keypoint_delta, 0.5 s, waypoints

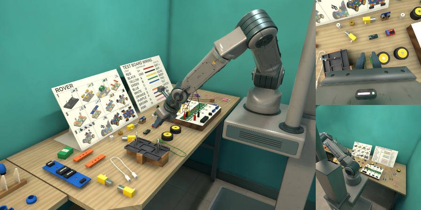R 12 509 1020, -40 83 39, 67 -2 74, 21. Base. Camera 609, 1 38 93, 100 -2 0

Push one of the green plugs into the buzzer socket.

R508596478471478502464478507 B500500500
